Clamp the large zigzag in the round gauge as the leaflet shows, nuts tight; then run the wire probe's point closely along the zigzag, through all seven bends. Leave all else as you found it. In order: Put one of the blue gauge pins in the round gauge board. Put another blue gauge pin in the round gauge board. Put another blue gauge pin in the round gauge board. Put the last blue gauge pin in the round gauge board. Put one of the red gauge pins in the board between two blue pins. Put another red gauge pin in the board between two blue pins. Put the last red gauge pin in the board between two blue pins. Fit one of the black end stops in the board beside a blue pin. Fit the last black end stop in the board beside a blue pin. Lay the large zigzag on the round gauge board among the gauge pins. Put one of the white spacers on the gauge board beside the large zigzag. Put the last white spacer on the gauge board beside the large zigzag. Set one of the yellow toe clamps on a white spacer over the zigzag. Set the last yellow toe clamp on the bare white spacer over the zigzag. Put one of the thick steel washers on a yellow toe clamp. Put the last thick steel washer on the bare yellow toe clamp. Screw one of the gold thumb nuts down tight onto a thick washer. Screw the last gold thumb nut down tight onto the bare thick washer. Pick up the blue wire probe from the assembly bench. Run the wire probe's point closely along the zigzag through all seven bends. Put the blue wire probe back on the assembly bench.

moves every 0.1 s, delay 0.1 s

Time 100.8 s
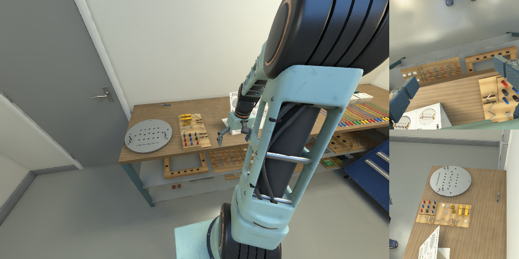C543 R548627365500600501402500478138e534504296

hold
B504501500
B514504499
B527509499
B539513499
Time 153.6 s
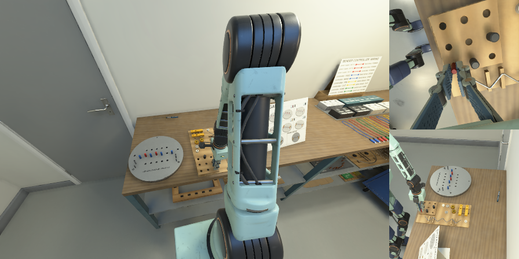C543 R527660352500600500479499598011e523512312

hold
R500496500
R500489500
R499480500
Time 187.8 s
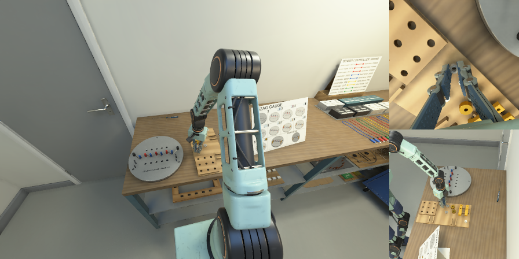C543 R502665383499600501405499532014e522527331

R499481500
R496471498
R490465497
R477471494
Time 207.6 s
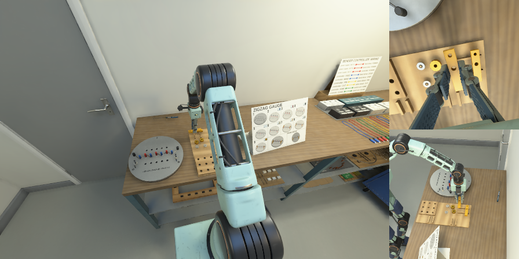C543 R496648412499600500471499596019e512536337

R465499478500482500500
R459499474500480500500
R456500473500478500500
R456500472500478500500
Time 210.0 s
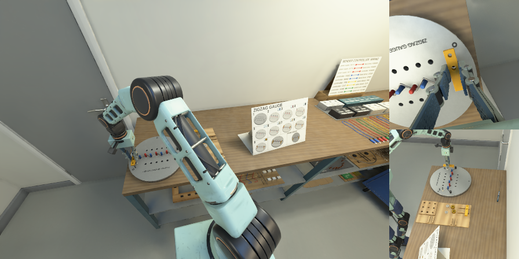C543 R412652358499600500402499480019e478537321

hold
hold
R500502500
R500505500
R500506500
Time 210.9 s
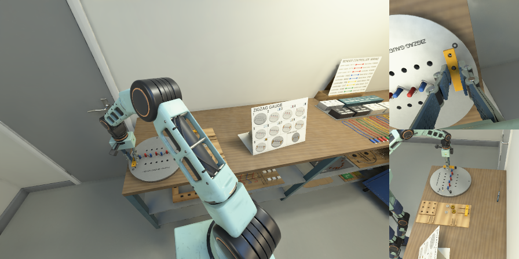C543 R412655358499600500402499480019e478539321

R500505500
R500506500
R499506500
R499505500
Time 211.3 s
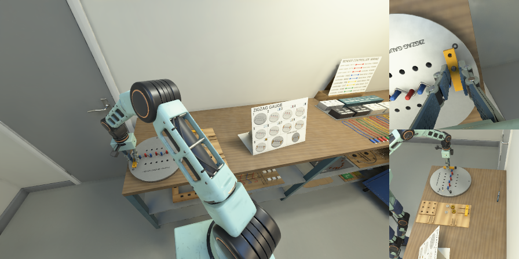C543 R412658358499600500402499480019e477540322

R500505500500500500510
R500503500500500500509
hold
hold
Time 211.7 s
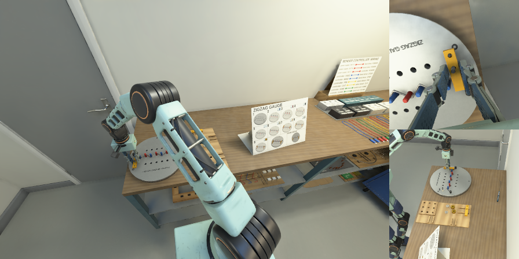C543 R412660358499600500402499480028e476541322

hold
hold
R501491500
R502482501e509491500
R507478505e513489501
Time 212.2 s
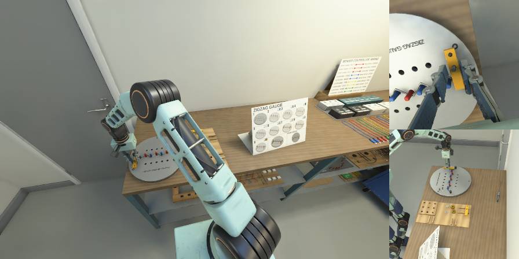C543 R413657358499600500402499480028e477540322

R512481509500501500500e513489500
R511487509499505500500e509492500
R510495508499509500500
R515499512500512500500
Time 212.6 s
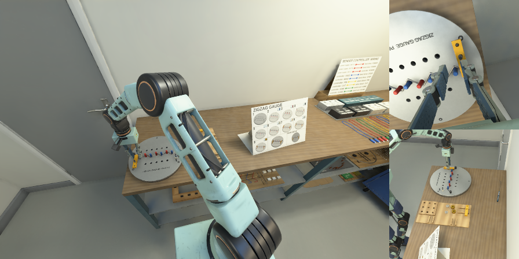C543 R417650362499600500401499485028e482536322

R523500517500514500500
R532500524500517500500
R539500531500520500500
R542500532500521500500
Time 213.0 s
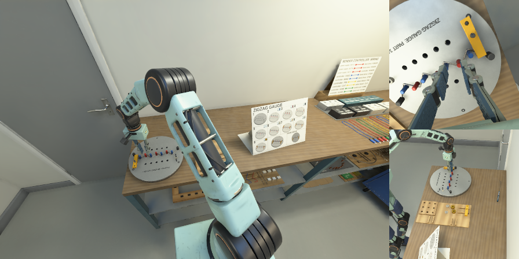C543 R428650371499600500400499509028e486534324

R543500533500522500500
R542500532500521500500
R542500532500521500500
R543500533500522499500
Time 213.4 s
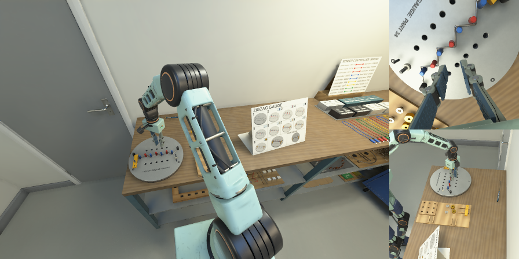C543 R449650387498600500410499544028e495533329

R542500533500522499500
R542500532500521500500
R542499532500521500500
R542500532501521500500e517509513
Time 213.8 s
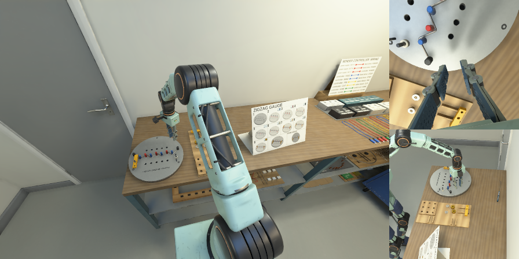C543 R465650400499600500427499568028e500535332

R542501532501522500500
R541500532500521500500
R541500532500520499500
R537500529501519499500
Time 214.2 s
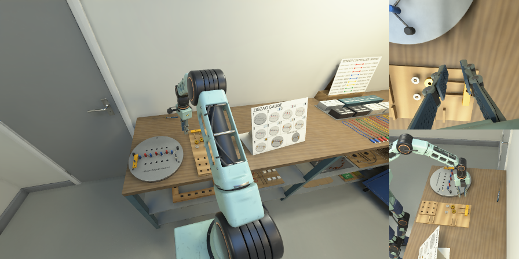C543 R484650415499600500453499588028e507540339

R531500523501516500500
R520500515500513500500
R513502510500512500500
R510507509501507500500
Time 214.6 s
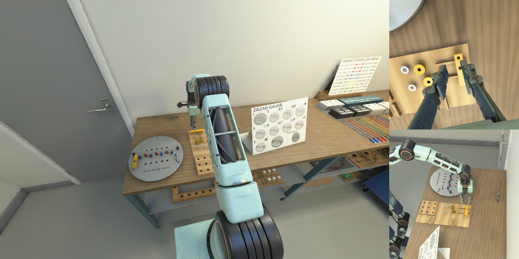C543 R496650423499600500475500597028e511546344

R513513510501503500500
R510516508
R505515504
R501509501
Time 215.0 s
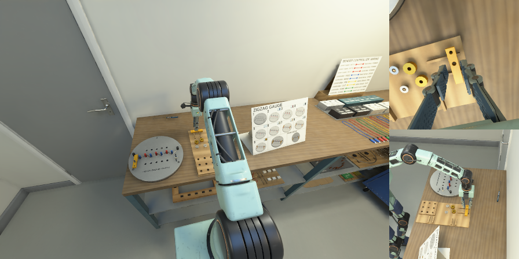C543 R500656427498600500480500598028e513551346

hold
hold
hold
R500506500
R500511500
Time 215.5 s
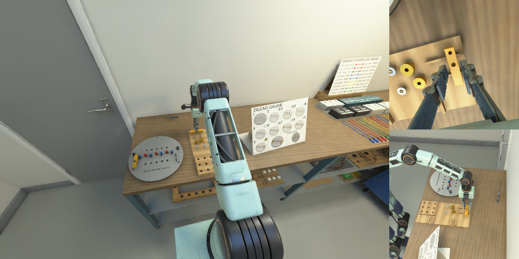C543 R500657427498600501480499598028e513552347

R500513500
R500510500500500500481
R500506499
hold
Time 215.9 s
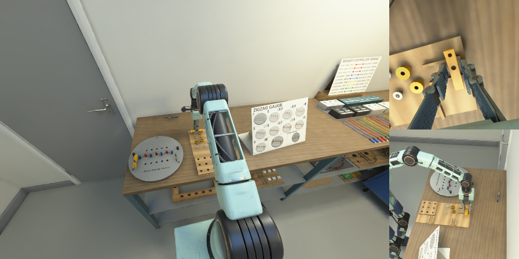C543 R500662427499600500480499598027e513555348

hold
hold
hold
R500499500
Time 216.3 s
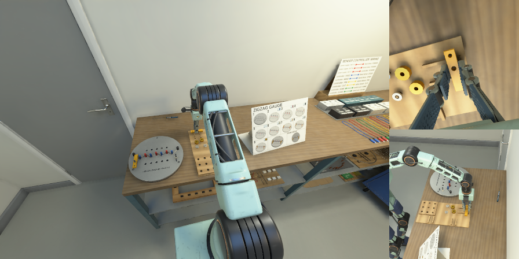C543 R500662427498600501480499598019e513555348

R500491500
R500481500
R499472497
R497468494500499500500
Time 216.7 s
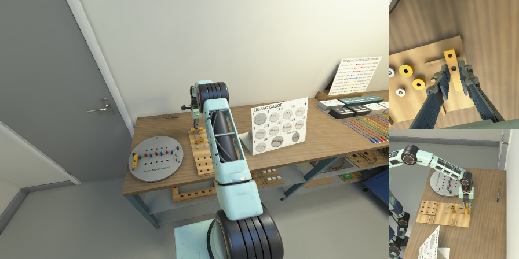C543 R500655426498600501480499598019e513550346

R495476491499496499500
R494487489499492499500
R491496484500485500500
R488497478500478500500
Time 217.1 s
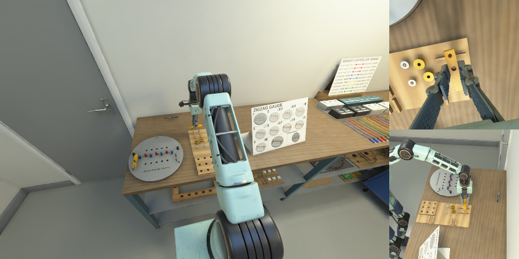C543 R498648422499600501471499596019e513545343

R482498468500472500500
R477500459499467500500e503474481
R475500455499465500500
R475500453499463500500
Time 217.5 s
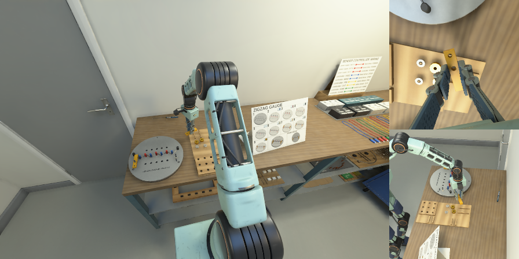C543 R489648407499600501432499573019e513534336

R474499453499462500500
R474500453499463500500
R475500454499464500500
R477500457499466500500
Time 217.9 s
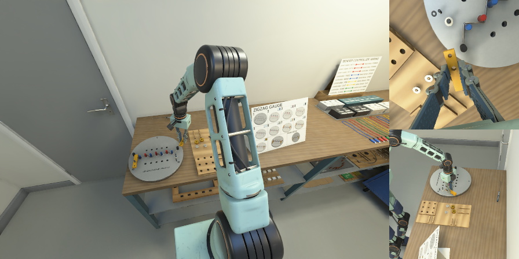C543 R478648386499600501403499524019e513524327

R482500467499472500500
R487500478499480500500
R491502485499487500500
R494505490499491500500
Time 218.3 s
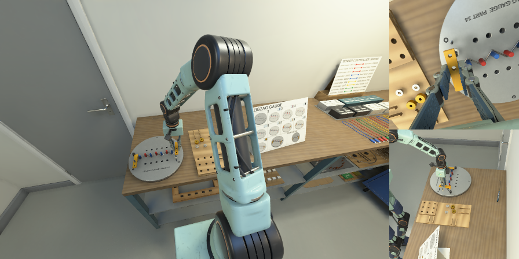C543 R471648373499600501401500486019e512520321

R496509493
R497512495
R499509497500500500500
hold
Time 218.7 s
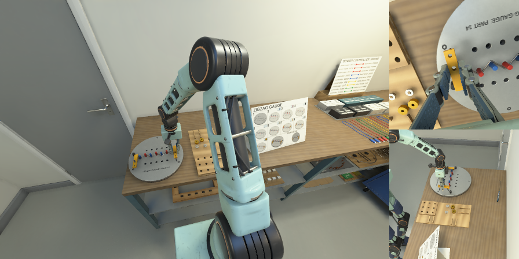C543 R469652370499600500402499480019e511521322

hold
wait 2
R500501500
R500502500
R500504500
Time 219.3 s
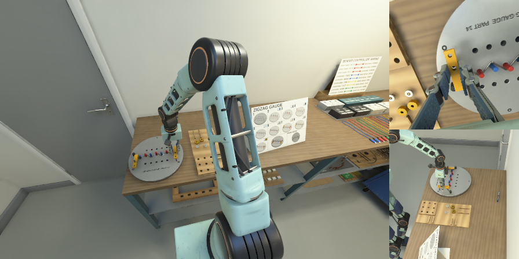C543 R470652370499600500402499480019e511521322

R500505500
R501505500
R501505500
R500505500
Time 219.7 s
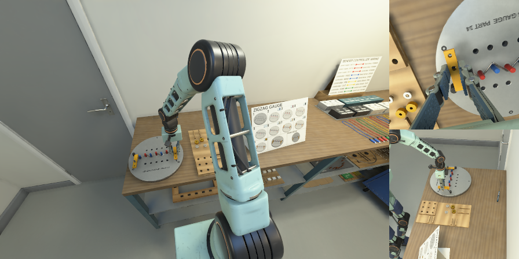C543 R470655370499600500402499480019e510522324

R500505500
R500505500
R500505500
R500505500
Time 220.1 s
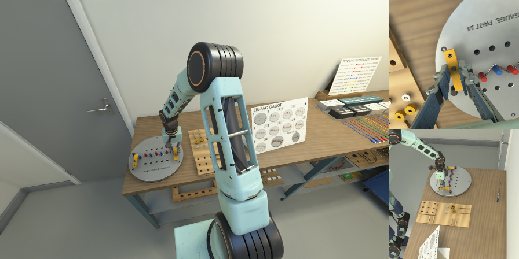C543 R470657370499600500402499480019e510523324

R500505500
R500505500
R500504500501500500510
R499502500501500500509
